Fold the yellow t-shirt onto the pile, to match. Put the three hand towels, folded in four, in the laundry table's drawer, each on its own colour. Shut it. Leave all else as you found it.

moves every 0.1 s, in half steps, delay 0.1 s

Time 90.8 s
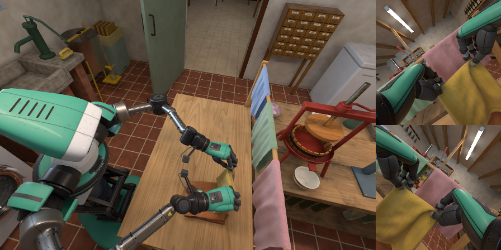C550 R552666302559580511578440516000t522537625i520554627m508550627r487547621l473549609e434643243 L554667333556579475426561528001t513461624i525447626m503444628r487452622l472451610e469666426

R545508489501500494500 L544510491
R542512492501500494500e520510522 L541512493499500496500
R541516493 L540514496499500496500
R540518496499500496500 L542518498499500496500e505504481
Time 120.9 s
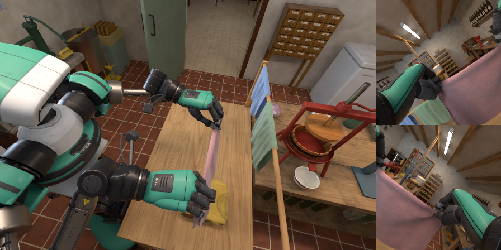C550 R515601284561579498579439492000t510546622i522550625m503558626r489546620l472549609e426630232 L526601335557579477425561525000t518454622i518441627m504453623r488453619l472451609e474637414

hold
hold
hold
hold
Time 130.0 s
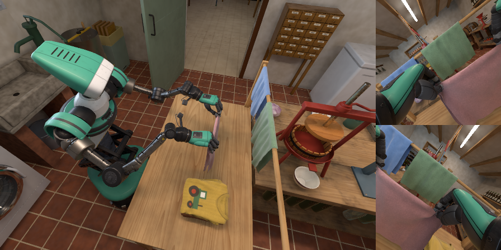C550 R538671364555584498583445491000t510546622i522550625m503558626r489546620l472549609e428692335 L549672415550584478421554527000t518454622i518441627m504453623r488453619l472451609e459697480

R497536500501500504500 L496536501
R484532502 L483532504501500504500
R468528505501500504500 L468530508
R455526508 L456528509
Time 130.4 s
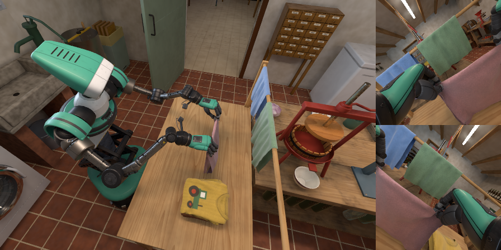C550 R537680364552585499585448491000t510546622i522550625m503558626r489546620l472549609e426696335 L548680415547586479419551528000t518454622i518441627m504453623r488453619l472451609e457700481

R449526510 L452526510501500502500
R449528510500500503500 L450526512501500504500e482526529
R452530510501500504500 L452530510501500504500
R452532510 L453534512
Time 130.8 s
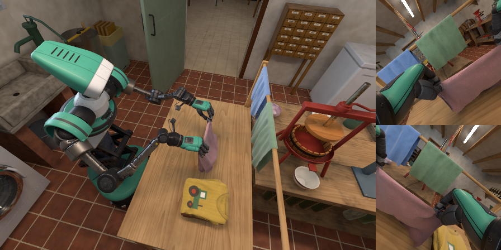C550 R527686366551586499586449491000t510546622i522550625m503558626r489546620l472549609e420702331 L538686417546586479418550528000t518454622i518441627m504453623r488453619l472451609e453707486

R452534510 L452534510
R451534509500500503500e465522482 L449534510502500503500
R449536510e465520482 L448536511
R449536513e463520483 L448536511500500503500
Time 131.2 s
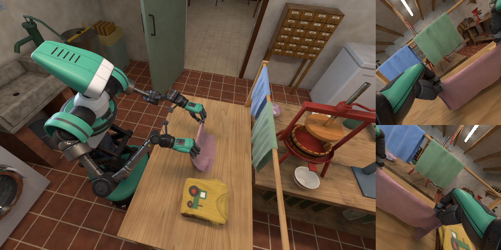C550 R517693368549587499586451491000t510546622i522550625m503558626r489546620l472549609e414707328 L528693420545587480418549528000t518454622i518441627m504453623r488453619l472451609e447713492

R447538514501500502500 L448538511500500503500
R448536511502500503500 L449534513
R446536510 L450536512
R449534510500500503500 L450536512500500503500
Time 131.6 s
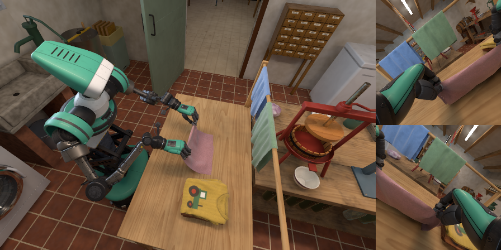C550 R507700371549587500587451490000t510546622i522550625m503558626r489546620l472549609e405712325 L519700422544587480417549528000t518454622i518441627m504453623r488453619l472451609e440719498

R452534510500500503500 L453534509501500504500
R455534511 L456532509
R456532509500500503500 L458532508
R459532510501500504500 L459532510502500503500
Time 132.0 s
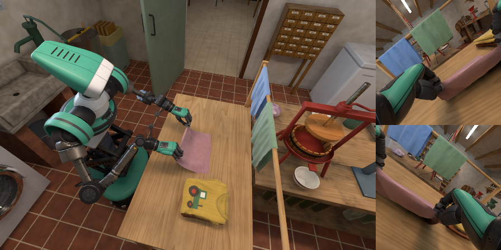C550 R496708373548588500587453490000t510546622i522550625m503558626r489546620l472549609e397716323 L508708424543588480416547528000t518454622i518441627m504453623r488453619l472451609e432724503

R461532508501500504500 L459530510501500504500
R462532510501500504500 L462530510501500504500
R463532509501500504500e470502488 L462530507501500504500
R465530507501500504500 L465530507501500504500
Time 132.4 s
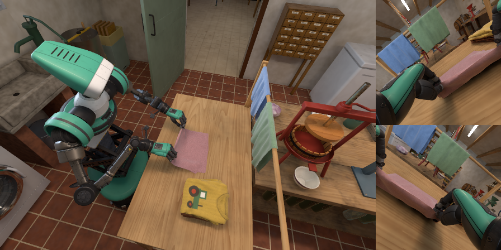C550 R488715375545589501589455490000t510546622i522550625m503558626r489546620l472549609e390718322 L500714426541589480415545528000t518454622i518441627m504453623r488453619l472451609e425726507

R465528505 L465530507501500504500
R467528506500500503500 L465528507e475502523
R468526508501500504500 L468526508501500502500e476500522
R469524507 L471524508e474500518
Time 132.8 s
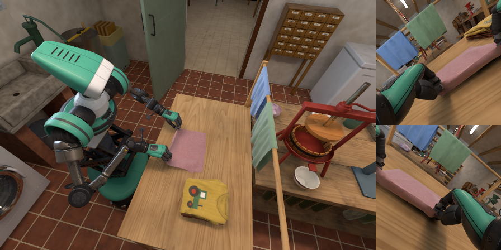C550 R481721376544590501590457489000t510546622i522550625m503558626r489546620l472549609e384719320 L492720427539590481415543529000t518454622i518441627m504453623r488453619l472451609e419727511

R472522507 L471522505501500502500
R471522505 L469522507
R471520505 L471520505
R474518506 L474518506
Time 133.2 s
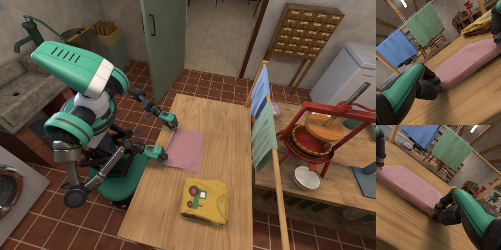C550 R475725378543590501590458489000t510546622i522550625m503558626r489546620l472549609e379719319 L486725429538590481414543529000t518454622i518441627m504453623r488453619l472451609e413728515

R479514506 L478516505
R483512504 L483512504
R488506502 L491506502
R496502501
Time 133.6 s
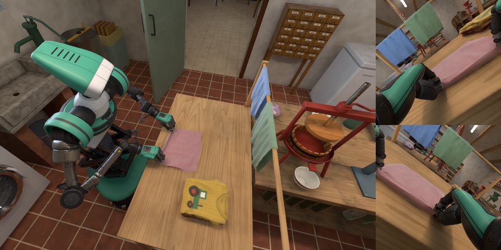C550 R471728379543590501590458489000t510546622i522550625m503558626r489546620l472549609e374720318 L482728430538590481414543529000t518454622i518441627m504453623r488453619l472451609e409728518

hold
hold
hold
hold
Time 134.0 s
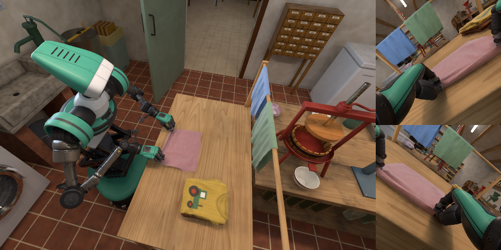C550 R471728379542591501590458489000t510546622i522550625m503558626r489546620l472549609e374720318 L482728430538590481414542529000t518454622i518441627m504453623r488453619l472451609e408728518

R498500501498500507500 L498500501503498507500
R496500501497502512500t508516492i498490495m501493496r499505501l499504501 L496500501507496512500t500484492i502518493m501500499r500495501l499496501
R494498502497502515500t506497500i499508501m501503498r499514502l498512501 L494498499510496513500t498503499i502502497m500488501r500488502l498487501
R493498503497502518500t505480503i499517501m501510499r499524502l499520501 L493498501511496514500t497520502i502491498m500480502r499479502l498479501
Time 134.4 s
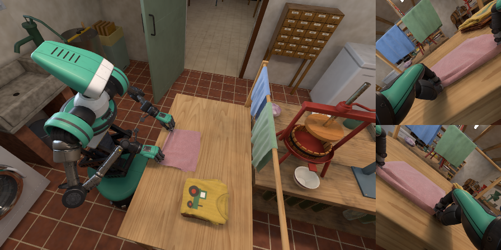C550 R470729379537593500592463489000t509546621i521551625m503558626r488548620l471551610e376720319 L481728430534593485412537529000t519454622i520441627m504452623r488451620l472449610e410728516

R491498502497502518500t506475503i500517500m501512499l501519499 L490498500511496514500t496524503i501488499m500482502r500484501l500483500
R488498502498502517500t504478502i500516499m500511500r500511500 L488500502510496515500t496524502i501487499m501483501l502488499
R484498502500502516500t501490500i500508499r500505500l502507499 L484498502508498514500t499510501i501493500m500490501r500493500l502494499
R481498502500500516500t500498500m500502500 L481498505506500513500t500502500i500498500m500495501
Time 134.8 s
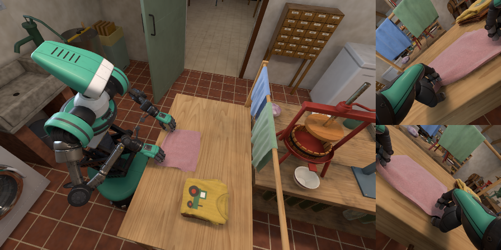C550 R467728379526597498596474488033t515522624i521570625m504571625r487570622l472571609e381721321 L479728430525597492408526528033t515478624i521429625m504431625r488433621l472429610e415730511

R477500503501500514500 L477498506504500512500i500501500
R475500504500500513500 L475500507504500512500i500501500m500501500
R474500506503500513500i500499500 L477500506504500512500i500501500
R478500505503500513500 L479500506504500515500
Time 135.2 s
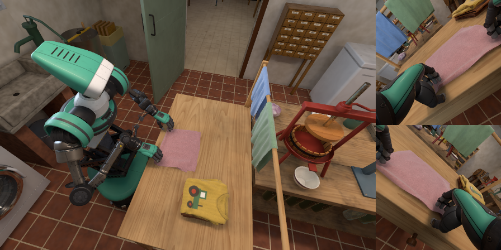C550 R462729380517599498598483488035t515522624i521572625m504572625r487572622l473574609e383722322 L474729432516599495406517529034t515478624i521428625m504428626r487428622l472426610e416730509

R481500502501500514500 L484498505504500515500
R488498502500498513500e516496500 L487498506504502512500
R496490501500490510500 L495490507505510509500
R504482499501482507500 L502480509503518507500
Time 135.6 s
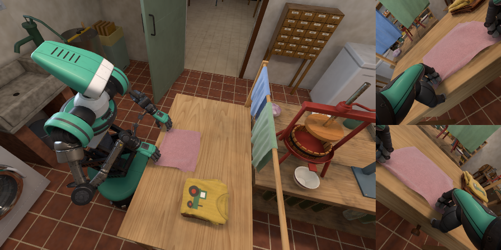C550 R459729381508600499599492488034t515522624i521571625m504572625r487572622l473574609e385722323 L471728433508600498405509530034t515478624i521429625m504428625r487428622l472426610e417730507

R512468498499476506500 L509466508502524506500
R516460498499476506500 L512456511501524504500e532480505
R520452497501476504500 L516450513501524504500
R523450497501476504500 L517452515502524503500
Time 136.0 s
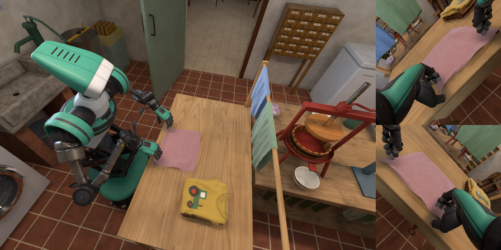C550 R461722380503600500600497505034t515522624i521571625m504572625r487572622l473574609e389719321 L472721435503600499411504546034t515478624i521429625m504428625r487428622l472426610e422728508

R526454497501476504500 L516458513502524503500e537472508
R523462497499478506500 L513468510502522503500e535466521
R514478499500486503500 L509482505501514504500e521476517
R506490501500494500500 L504494502500506503500
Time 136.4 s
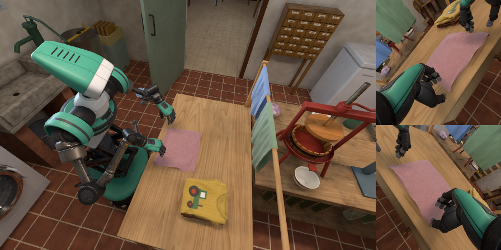C550 R466713380500600500598500521034t515522624i521571625m504572625r487572622l473574609e397715322 L475713437501600500420500560034t515478624i521429625m504428625r487428622l472426610e430722510

R500498500
hold
R503500500500498500500t500497500i500503500m500503500r500503500l500503500 L500500500500502500500
R516496513500488500500 L500498500499514498500
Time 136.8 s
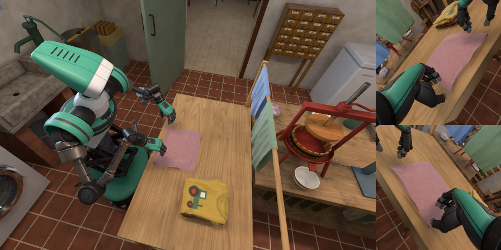C550 R466713380500600500597500522034t515522624i521571625m504572625r487572622l473574609e398714322 L475713437500600500421500561034t515478624i521429625m504428625r487428622l472426610e431721510

R531490526498478501500 L502496499499526498500
R543484538498472504500 L504494499499532498500
R552482543498470504500 L507494499496534498500
R557480549500470503500 L504494499496534498500
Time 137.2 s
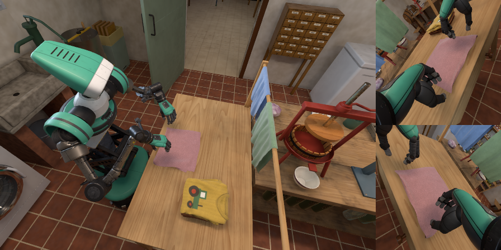C550 R473711385498600499593502537040t515519624i521574625m504575625r487575622l473577609e404713325 L476712437501600499433501574034t515478624i521429625m504428625r487428622l472426610e431720511

R560480552500472500500 L503494498496534498500
R562480555500472500500 L505492496499534498500
R563482557498472501500 L507492497499534498500
R564486554498470501500 L505494496497534500500
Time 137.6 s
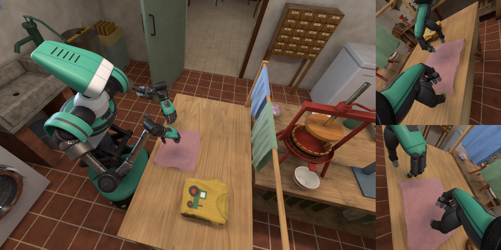C550 R485707396496600498583504556040t515519624i521574625m504575625r487575622l473577609e418708334 L477711436502600497453503588034t515478624i521429625m504428625r487428622l472426610e431719512

R562492553500470500500 L505496496496532498500
R562502553500474500500e542466546 L505500496496530498500
R563510557500476500500e541456542 L505506496497530500500
R569520558500476500500e539456548 L505514496498528501500
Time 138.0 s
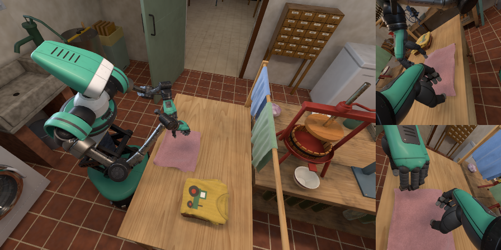C550 R498706407495600496570507571040t515519624i521574625m504575625r487575622l473577609e428701344 L478711436502600495474506596034t515478624i521429625m504428625r487428622l472426610e433718511

R573530559500476500500 L505520496497526500500
R571538561500476500500 L506524498497526500500
R569542560499476498500e530454579 L506528498497528500500
R562544555499476498500e526442577 L505530496497528500500
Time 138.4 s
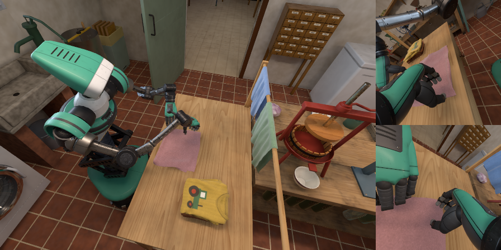C550 R513712419494600494556508582040t515519624i521574625m504575625r487575622l473577609e436692357 L479715435500600493493507600034t515478624i521429625m504428625r487428622l472426610e434719510

R555544546499476498500e519434582 L502530496497526500500
R538536531500480497500e512446575 L503526498500524500500
R526526520500482497500e501448578 L503522500500520500500
R514524512502486499500 L502518499499516498500
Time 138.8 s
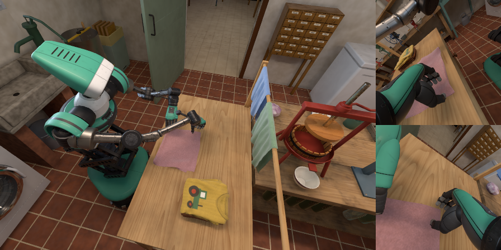C550 R522721427495600492542509590040t515519624i521574625m504575625r487575622l473577609e440679374 L480721434499600492512508599034t515478624i521429625m504428625r487428622l472426610e434719509

R508526507500492500500 L499524498500510500500
R501528502 L500526500500504500500
R502528499499500498500 L500528500
R499528498e501520492 L500526500
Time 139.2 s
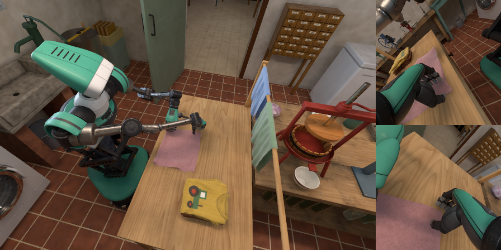C550 R523726429496600492537509592040t515519624i521574625m504575625r487575622l473577609e439671387 L480726434499600491518509598034t515478624i521429625m504428625r487428622l472426610e434720508

R500522500 L499520498
R498518501 L499516498
hold
hold
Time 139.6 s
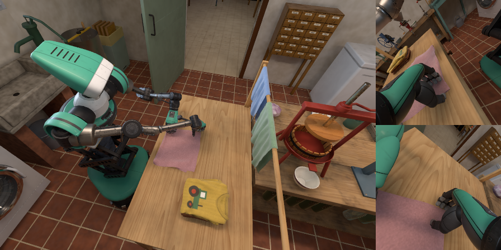C550 R524730429497600492538508592039t515519624i520573625m504574625r487575622l473577609e439674387 L480730434499600491518509598034t515478624i521429625m504428625r487428622l472426610e432721509

Ri501502501
Rm500500501
Rt500504500i501499501m500498501r500496500l500498500e499496508 L500506500t500498500i500503500m500504500r500503500l500503500
Rt500505500i500497500m500496500r500494500l500496500 L499506498498500501500t500496500i500504500m500505500r500505500l500504500
R499506498i500496500m500495500 L499506496496500501500i500504500m500505500r500505500l500504500
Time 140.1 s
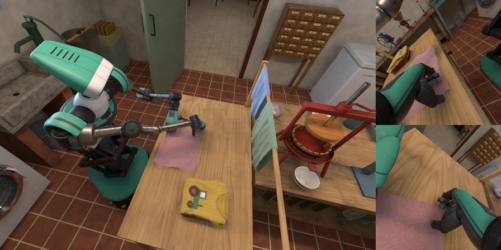C550 R524730429497600493538508592038t515520624i521572625m504574625r487574622l473576609e439674387 L480730434499600492518508598033t515478624i521429625m504429625r487429622l472427610e432721509

R497506493495500504500t500504500i500496500m500495500r500494500l500496500 L499508493i500505500m500506500r500505500l500505500
R496506488493500503500t500503500m500495500r500494500l500496500e501508492 L500508490494500502500t500495500i500505500m500505500r500505500l500505500
R494508487493500503500t500503500i500496500m500495500r500494500l500496500e501508492 L498508488i500505500m500506500r500505500l500506500
R494510489493498503500t500503500i500496500m500495500r500494500l500495500e500504497 L498510488494500502500t500494500i500505500m500506500r500505500l500506500
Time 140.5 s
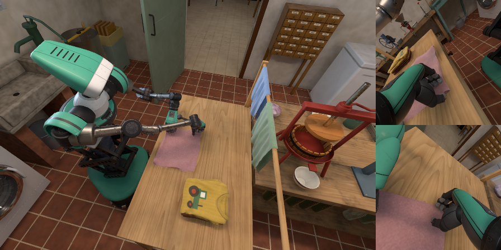C550 R523730428496599490537511592027t515526624i521569625m504567625r487565622l473570609e439674387 L480729433499599490517511598026t514478625i521436625m504437626r487436622l472434610e432721508

R489512493491498505500t500503500m500495500r500494500l500495500e500496513 L498510488t501493500i500505500m500506500r500505500l500506500
R493510491491500505500t500504500i500496500m500495500r500494500l500495500e497492518 L498510491494500502500t501493500i500505500m500506500r500505500l500506500
R498508488t500504500i501497500m500495500r500494500l500494500e497494515 Lt501491499i500505500m500506499r500505500l500506499
R503508488t500504500i501497501m500495500r500494499l500494500e499500508 Lt501490499i500505500m500506499r500505500l500507499
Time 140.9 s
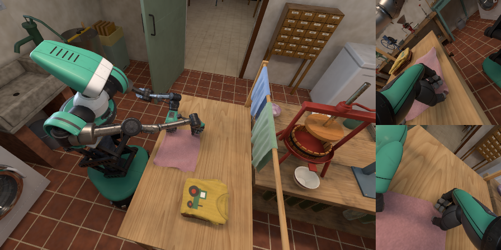C550 R521730427494599486537515592018t515529624i521565625m504561625r487558622l472564609e439673388 L479729432499599487517513598018t514476625i521442625m504444626r487442622l472441610e431722508

Rt500504500i500497500m500495500r500494499l500494500e500504503 L499512493t501489499i500505500m500506499r500505500l501506500
Rt500504500i500497501m500495500r500494500l500494500 Li500505500m500505500r500505500l501505500
Rt499504500i500495500m500495500r500495500l500494500 Lt501492500i500506500m500505500r500505500l501505500
Rt499504500m500495500r500495500l500494500 Lt500491500i500506499m500505500r500506500
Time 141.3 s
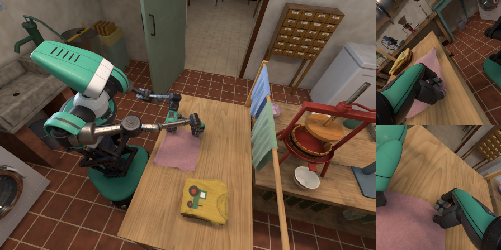C550 R522730426494599486537516592009t516534624i521561625m504555626r487551622l472557610e439672389 L479729431498599487517513598008t514471625i521447626m504449626r487448622l473449609e431722508

Rt500504500i500494500m500494500l500494500 Lt501490499i500506498l500502500
Rt500505500i500495500m500494499l500495500 L500512497t501488499
Rt500505500i500495500m500495499 Lt501489498m500502499
Rt500506500i500495500 Lt502485496i499505498m500503498
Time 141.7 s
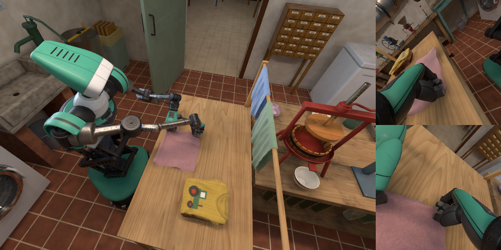C550 R522730426494599485537516592000t515537625i521555626m504550626r487547622l472550610e439672389 L479729431498599487517513598001t514468626i522450625m504453626r487453622l473451609e431722508

Rt500508499i500495499 Lt502482494i498508497
Rt500504499i500494499 Lm501503498
Rt500507498i499497499
Rt500512496i499495498m500497498
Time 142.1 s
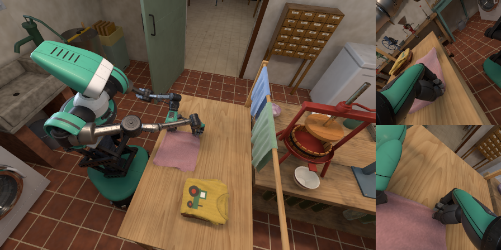C550 R522730426494599485537516592000t516537626i522552626m504549626r487547622l472549610e439672389 L479729431498599487517514598000t513464625i521451625m504454625r487454622l473451609e431722508

Rt500517495i499493497m500496498
hold
hold
hold
R504490499504500499500t501520493i499492497m501495498e511508443 L500496497t503482494i499509496m500504498
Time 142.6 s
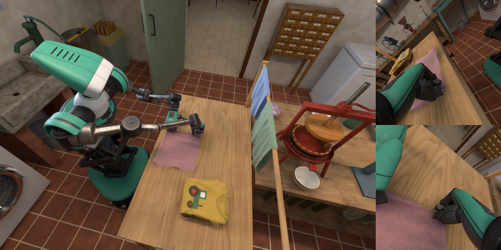C550 R522730426494599485537516592000t516537626i521550625m503548626r487547622l472549610e439672389 L479729431498599486517514598000t513464625i521451625m504453625r487453622l473451609e431722508

R502478496509500495500t502530488i499487495m501492497e518510401 L499482496t504473489i499514494m500506497
R496470488510500497500t503538482i498483492m501490495e513502408 L500470490t506465484i498518491m501508495
R493462488t503538482i497483492e505492445 L496464488502502499500
R493464488504498499500 L493466488504502499500i500519491
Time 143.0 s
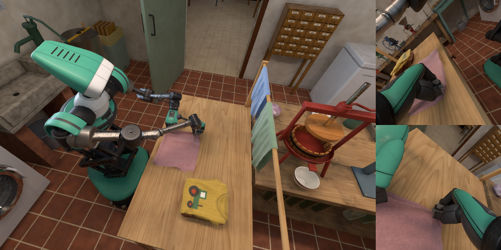C550 R522726425496599490537511592000t516539626i523551626m502547626r487547622l472549610e441673375 L480725430498599487518514598000t513462625i520451625m505454625r487454622l473451609e432721507

R496464483 L495464484
R497462474504498499500 L494464477504500499500m498506497
R496462470504498499500 L492464473506500501500
R494462467504496499500e496484457 L489464468507502499500
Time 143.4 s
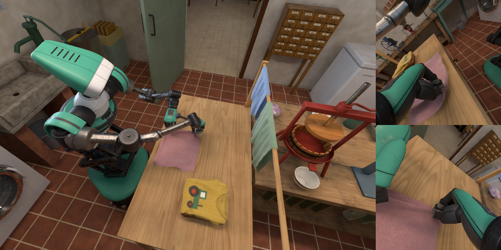C550 R521718421497600492536508593000t516539626i522551626m502547626r487547622l472549610e441671368 L478718426499599490518510598000t513461624i522451625m505455624r487454622l473451609e437719504

R493462462507496499500 L491464463507502499500
R492464458507496499500 L489466458509502498500
R494468454507496499500 L488470456509502498500e533474468
R495478465504496499500 L488480466506500498500e523478481
